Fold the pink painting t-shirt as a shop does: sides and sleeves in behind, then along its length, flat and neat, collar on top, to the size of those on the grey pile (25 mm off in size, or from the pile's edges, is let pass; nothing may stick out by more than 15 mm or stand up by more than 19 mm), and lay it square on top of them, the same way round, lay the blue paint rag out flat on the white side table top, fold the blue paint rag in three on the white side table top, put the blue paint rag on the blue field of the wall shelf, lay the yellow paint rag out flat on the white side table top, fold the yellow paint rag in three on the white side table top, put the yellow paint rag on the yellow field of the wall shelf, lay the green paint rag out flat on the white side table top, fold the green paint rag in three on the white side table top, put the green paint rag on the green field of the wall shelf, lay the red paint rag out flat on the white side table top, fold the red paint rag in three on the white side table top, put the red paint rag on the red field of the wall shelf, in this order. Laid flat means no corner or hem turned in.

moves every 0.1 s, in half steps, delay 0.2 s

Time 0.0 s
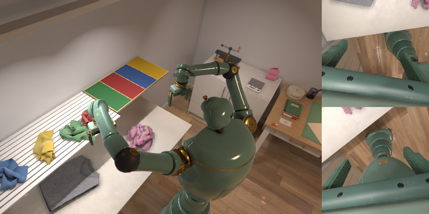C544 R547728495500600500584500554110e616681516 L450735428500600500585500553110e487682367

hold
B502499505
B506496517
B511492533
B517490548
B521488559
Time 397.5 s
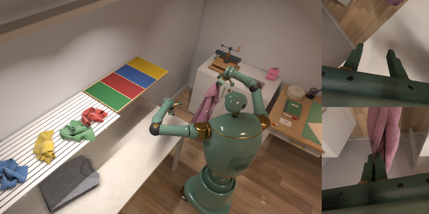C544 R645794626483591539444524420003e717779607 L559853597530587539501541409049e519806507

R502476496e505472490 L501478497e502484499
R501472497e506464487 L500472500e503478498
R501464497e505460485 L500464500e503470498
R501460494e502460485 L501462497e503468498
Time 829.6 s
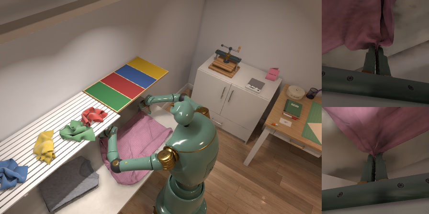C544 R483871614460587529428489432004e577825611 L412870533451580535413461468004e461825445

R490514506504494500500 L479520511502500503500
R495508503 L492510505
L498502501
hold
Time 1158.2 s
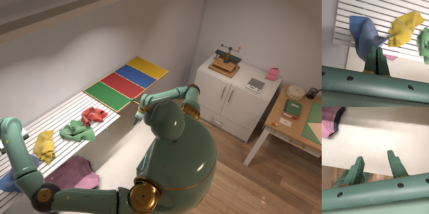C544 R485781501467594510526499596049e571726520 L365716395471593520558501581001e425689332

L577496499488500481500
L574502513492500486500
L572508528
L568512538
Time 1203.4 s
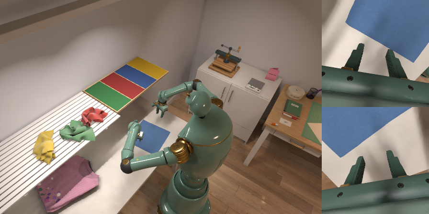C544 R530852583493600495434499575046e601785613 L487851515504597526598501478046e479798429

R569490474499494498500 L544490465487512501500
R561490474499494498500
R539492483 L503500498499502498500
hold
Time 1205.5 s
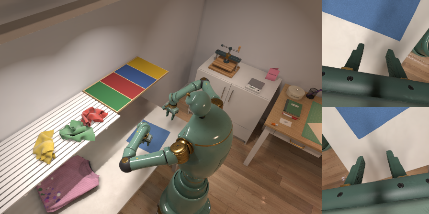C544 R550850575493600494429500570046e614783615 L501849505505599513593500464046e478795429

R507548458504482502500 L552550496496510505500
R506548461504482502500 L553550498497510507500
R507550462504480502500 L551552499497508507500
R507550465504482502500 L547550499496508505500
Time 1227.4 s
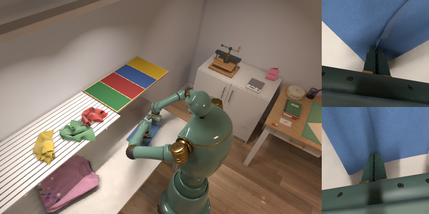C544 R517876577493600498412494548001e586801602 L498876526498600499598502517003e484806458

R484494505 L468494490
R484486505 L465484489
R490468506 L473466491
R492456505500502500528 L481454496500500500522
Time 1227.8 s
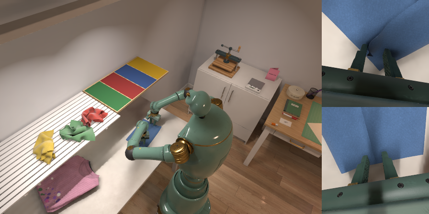C544 R514876578493600498412495548027e584800601 L493875524498600499598502517033e483805456

R489464509498514501500 L466464509502496499500
R482482513495526503500 L448480526505492497500
R479492515494532501500 L438486534508488497500
R479494515494534501500 L440488533508488497500
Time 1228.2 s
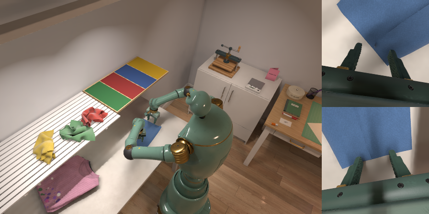C544 R512868580492600498416494554055e583797602 L486868525499600501598501519055e481801454

R479492515493534504500 L442488532508488497500
R479492515493532504500 L446490531507490500500
R479492515494532501500 L466494521506494501500
R479492515494532501500
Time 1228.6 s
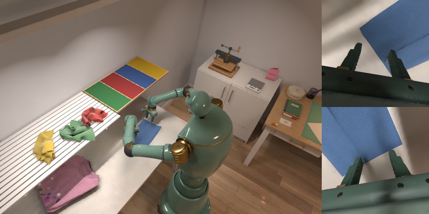C544 R506867584489599494435497576055e582796601 L471865533501600506596498528055e482799459

R479494515495532503500
R479494515495534503500
R479494515494534501500
R478494514494530501500
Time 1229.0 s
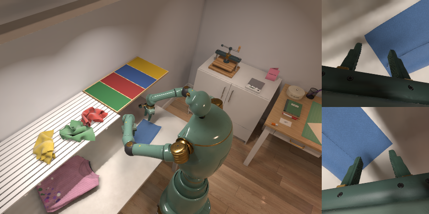C544 R502866588486599493456500590055e579796600 L470865534500600508596497529055e482799460

R486496508497518502500
L500498500
hold
hold
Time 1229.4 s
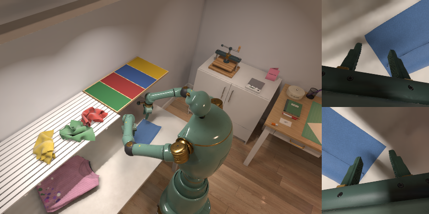C544 R498865590484598492469503595055e578796599 L470865534500600508596498529055e482799460

R500524504503502493500 L494524501497502499500
R498550508505504485500 L487550506494504499500
R495562508505504485500 L488564507494506499500
R496558505504504491500 L492558505
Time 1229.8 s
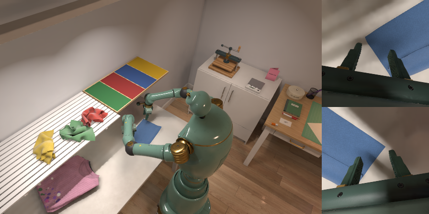C544 R499869590487599494471502596055e576796598 L468868535501600506596498528055e483800461

R499534503502502496500 L497534502498502501500
L500510500
hold
R500500500
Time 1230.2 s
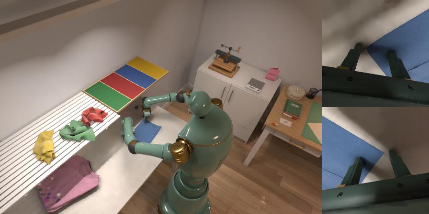C544 R498878591494600496473502596055e570801589 L467878536501600503597498526055e487805467

hold
hold
hold
R497500499
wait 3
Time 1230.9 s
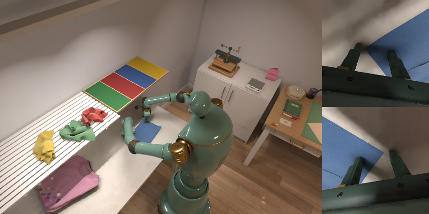C544 R498879592493600496473502596055e570802589 L467878536501600503597498526055e487805467

R504502495502502499493 L501504502502498499493
R505506490502502499487 L502506503502498499487
R505506490 L505508504
R504506491500500500492 L508508505500500500490
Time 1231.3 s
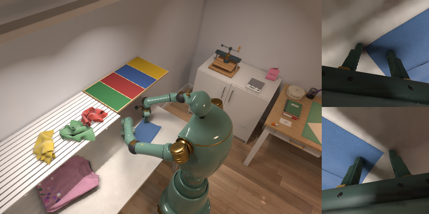C544 R498879591494600496473502596048e570802589 L467878536502600504596497526048e487805467

R503506493 L510508505500500500490
R504506495500500500494 L508508502501500502496
R505506492 L508508502
R505506492500500500493e499496503 L507508500500500500492
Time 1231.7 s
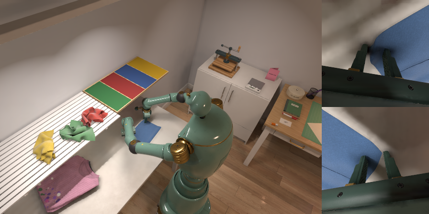C544 R498879589494600496474502596034e570802590 L468878537502600504596497527032e487806468

R503506493 L510508501
R503506493500500500494 L509508499500500500494
R504506491 L509508499
R505506492500500500494 L507510500500500500494
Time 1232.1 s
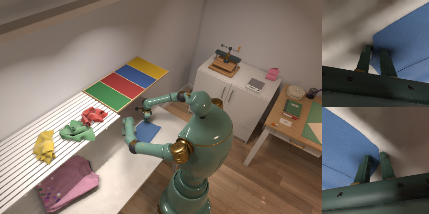C544 R499878587494600496474502596015e571801591 L470878537502600505596497526014e487806467

R505506492 L509508499
R504506495501500497495 L507508500498500501495
R502504496
R502502496 L504506500
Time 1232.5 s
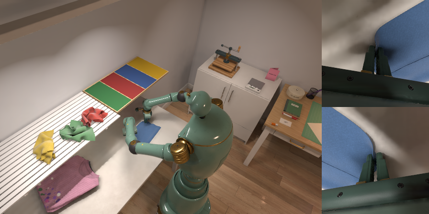C544 R499878586493600496474502596007e571801591 L471878537501600505596497526005e487806467

R502492499 L503496498
R500482500 L502486496
R500484500 L501486497
R502492499
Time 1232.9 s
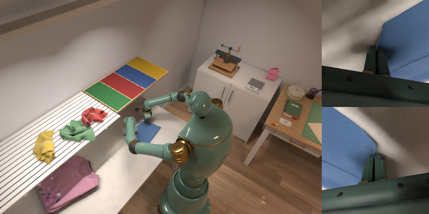C544 R500878585495600497474502596002e571800591 L471878537501600504596498526002e487806467

L500498500
hold
hold
hold
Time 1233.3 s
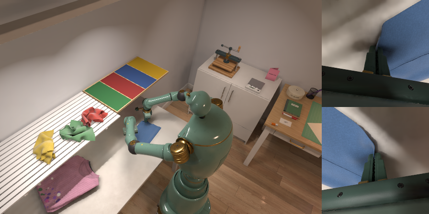C544 R500876585495600496474502596002e571799592 L471876537501600504596498526002e487805466

R505492497501486502500 L506490499500514500500
R510484494500472500500 L511482495500528500500
R515480493500468500500 L514480492500532500500
R515480490500468500500 L515480490500532500500
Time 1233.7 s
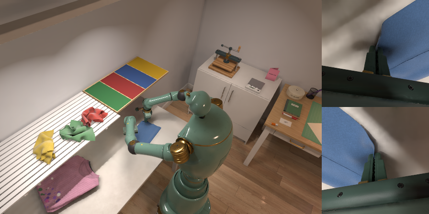C544 R501874585495600496464502593002e572799593 L472874537501600504599498516002e486804465

R517482489500468500500 L516480492500532500500
R520484490500468500500 L517482489499532498500
R521486489500468500500 L520484487499532498500
R521486489499468498500 L522486486500532500500
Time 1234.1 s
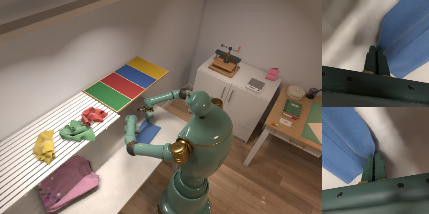C544 R504871583495600495445501583002e575797596 L475870535502600504600498495002e485803463

R520488487499468498500 L523488483500532500500
R520492487500470500500 L523490483500530500500
R523494488500470500500 L524492485500532500500
R526496489500468500500 L525494484499532498500
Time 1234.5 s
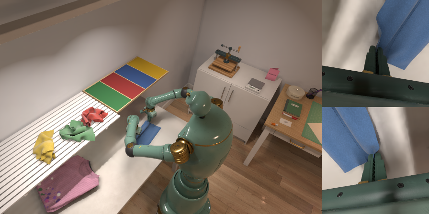C544 R508868581497600494426502567002e578797599 L480867532503600503596498471002e483803460

R526498489499468498500 L527496486499532498500
R526500489499468498500 L524500485500532500500
R525504487500468500500 L524502485500532500500
R523506488500468500500 L524504485500532500500
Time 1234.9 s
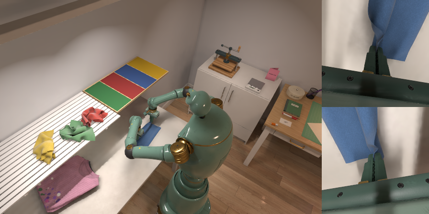C544 R513867578498600493412502548002e581797601 L485866529504600503586498448002e482803456

R524508490502468499500 L522506486498532501500
R523510488502468499500 L520510487498532501500
R520512487500468500500 L520512490500530500500
R520514490500468500500 L519512488500532500500
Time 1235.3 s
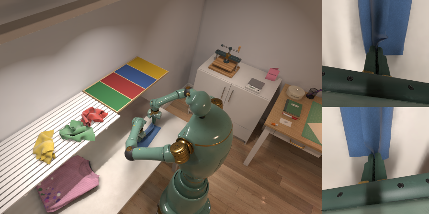C544 R519869575500600494402502522002e585799602 L490868526504600501569498427002e483805454

R516516492500468500500e506504501 L517514489500532500500
R516518492500468500500 L515516490500532500500
R514518492500468500500 L516516492500532500500
R512516493500472500500 L513516494500528500500
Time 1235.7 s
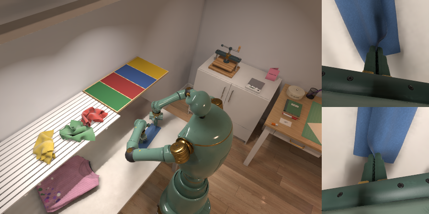C544 R522873574502600494400502500002e586800603 L494871524504600500551498414002e483807453

R508508495500482500500 L508510495500518500500
hold
hold
R500500500
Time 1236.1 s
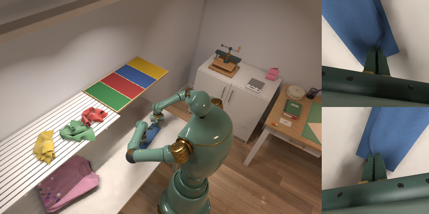C544 R524875572503600494401502483002e587802602 L496874523504600499536498407002e484809452

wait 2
R513498502500500500515 L503500489500500500515
R525498503500500500531 L508498479500500500531
R536492506 L513492468
R538484507 L514486465
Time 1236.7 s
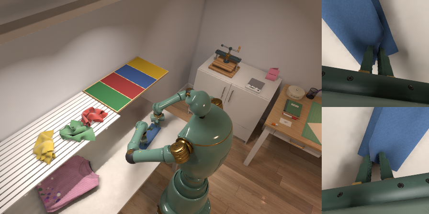C544 R525875573503600494401502483031e588802603 L496874521504600499536498407026e484809451

R528468504 L511470472
R517456501500498500533 L506456482500498500533
R504460502503486501500 L502464492500486500500
R495474503504474502500 L500484500502474499500
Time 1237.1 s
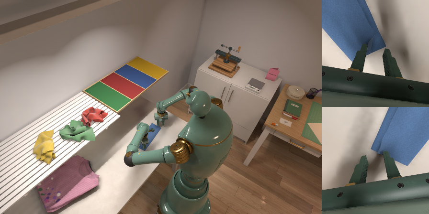C544 R532869574502600494401501483063e595798607 L499868515504600500537499407063e481805445

R490480504504468502500 L498494501502468499500
R490482504504466502500 L498494501502468499500
R490482504505466504500 L498492501502468499500
R490482504505468504500 L497492502503468501500
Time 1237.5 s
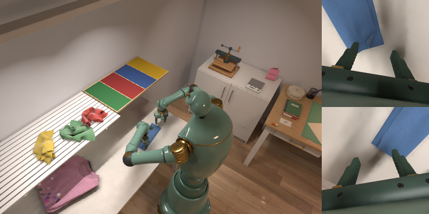C544 R531864574501600497407500464066e594796608 L498865515504600502554499416066e481804444

R492482505505468504500 L497492502503468501500
R493482504504466502500 L498492501503468501500
R492482503504466502500 L499492503503468501500
R491482501505468504500 L499494503502468499500
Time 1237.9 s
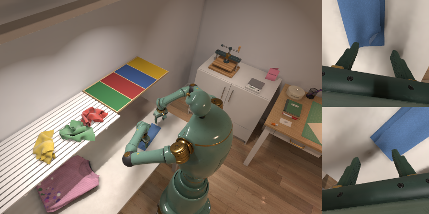C544 R529860576499600501421500439066e593794608 L498863515503600505575501434066e480802442

R490482504505468504500 L497494502502468499500
R489480505505466504500 L496494500503468501500
R490480504505466504500 L498492501503468501500
R492482503505470504500 L498492501503468501500
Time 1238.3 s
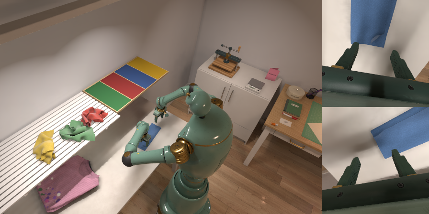C544 R527857576496600503436500423066e593793608 L497862516502600507588502452066e480802442

R495490503504482502500 L497492502503468501500
L497492502503468501500
L498492501503468501500
L498492501502468499500
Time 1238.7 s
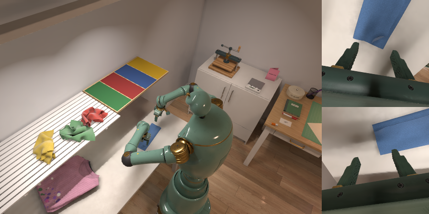C544 R525854577493600505451501413066e593793608 L496861516499600509597503475066e479800441

L497494499502468499500
L497494499503468501500
L498492501503468501500
L497492502503468501500
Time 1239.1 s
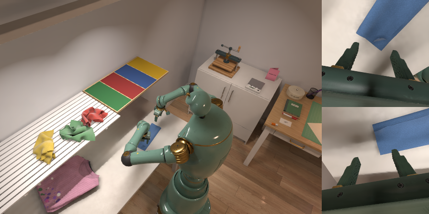C544 R525854577493600505451501413066e593793608 L496860516497599510600503500066e479799441

L497492502503468501500
L498492501503468501500
L497492499502468499500
L497492499502468499500
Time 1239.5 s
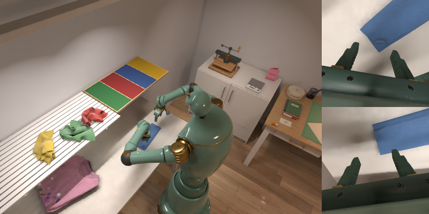C544 R525854577493600505451501413066e593793608 L495858517493599512596503528066e478798442

L496492500503468501500
L497492502503468501500
L498494501503468501500e500502504
L498494501503468501500
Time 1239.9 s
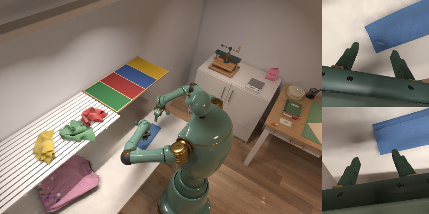C544 R525854577493600505451501413066e593793608 L494856517491599511588502548066e478797442

L498494501503468501500
L496492500502468499500
L497492499502468499500
L497492499503468501500
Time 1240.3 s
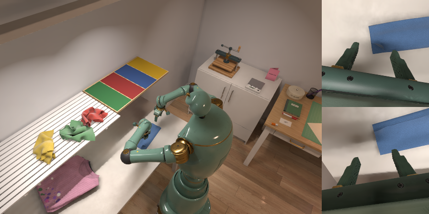C544 R525854577493600505451501413066e593793608 L494855517488599510571501570066e478796443

L497492499503468501500
L496492500503470501500
L498494501500482500500
hold
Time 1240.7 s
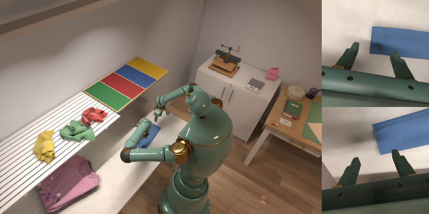C544 R525854577493600505451501413066e593793608 L493854517486599509554500584066e477794444

hold
hold
L502504503500494500494
L503512508501486497483
L504522514499478494500
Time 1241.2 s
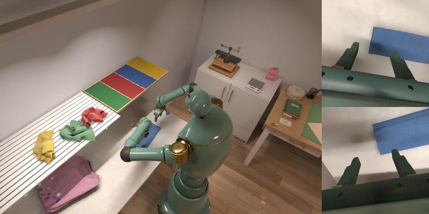C544 R525854577493600505451501413066e593793608 L493853518485599508550500587066e477793445

L506526517497472492489
L507528519497468492500
L507526519497468492488
L508526521498468489500
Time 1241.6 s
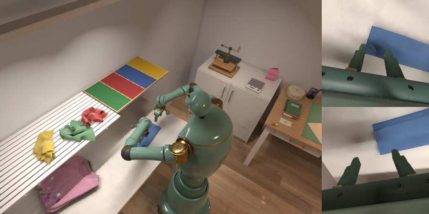C544 R525854577493600505451501413066e593793608 L494857521488599505536499593038e478795449

L508528521499468491489
L507528519497468492500
L509530518497470492494
L508538514499474494500
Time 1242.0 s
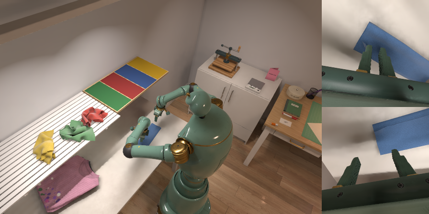C544 R525854577493600505451501413066e593793608 L495864525494600501512500599015e480798455

L507544503500480496500
L506542494501488497500
L504534488502496499512
L504520483500500500500
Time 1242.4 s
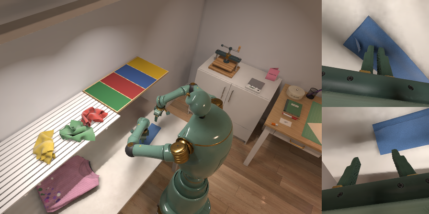C544 R525854577493600505451501413066e593793608 L497873528500600498491502600009e483804459

L502504485500500500521
L503500486
L503498486500500500513
L502498485
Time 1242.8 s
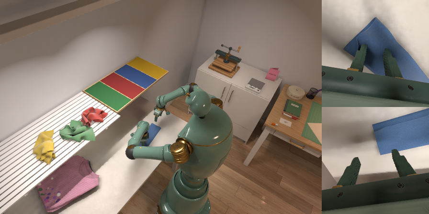C544 R525854577493600505451501413066e593793608 L497877525500600498490502599035e483805457

L502498485500500500513
L502498485
L501498483500500500514
L501498483
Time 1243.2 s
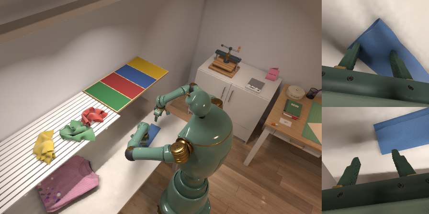C544 R525854577493600505451501413066e593793608 L498877522500600498489502599061e483805454

L502496485
L503476489
L501454494500502500491
L497458499500514504500
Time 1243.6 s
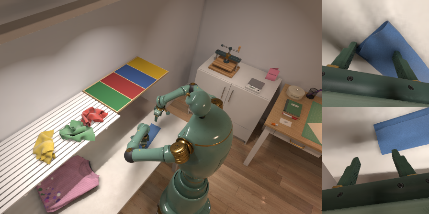C544 R525854577493600505451501413066e593793608 L498876518500600499490501599075e482805451

L493476500501528506500
L490482499501532506500
L489480497501532506500
L490480499503534508500
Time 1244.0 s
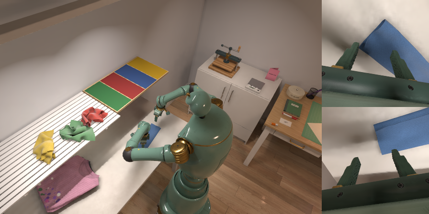C544 R525854577493600505451501413066e593793608 L497869518497600500500500600066e480800449

L493482500503532508500
L492484498501532506500
L492482498501532506500
L491480501503532508500
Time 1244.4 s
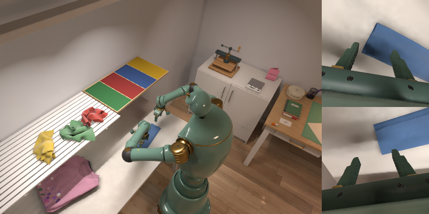C544 R525854577493600505451501413066e593793608 L495864518492600503528499596066e479798447

L492482503503530508500
L496490500500520504500
L499496498
hold
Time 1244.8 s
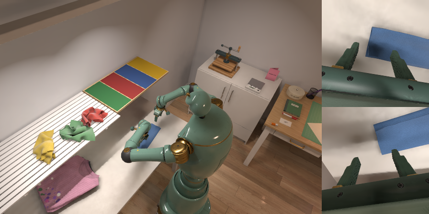C544 R525854577493600505451501413066e593793608 L493861518488599507548500588066e478797446

hold
R500514496497500499496 L502508499501498497496
R497532492493498497488 L503518501501498494488
R495552489489496497500 L502530499504498491500
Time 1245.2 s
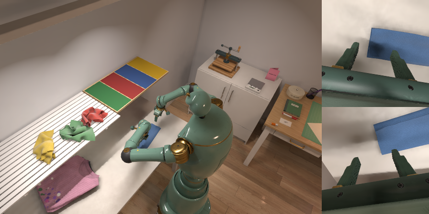C544 R525854577493600505451501413066e593793608 L493861518488599507551500586066e478797445

R493568485486496497495 L500538500505498490495
R494576490488498496500 L502548499504498491500
R494574494492498498500 L503554498502498492500
R497558495496500500500 L504548500
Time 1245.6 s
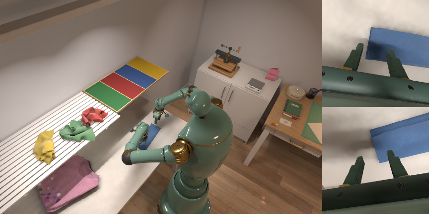C544 R524865575495600498453496412049e592799606 L493867518494599509549495587049e479801443

R501540497498500501500 L503536501
R502518499 L502518499
L500506500
hold
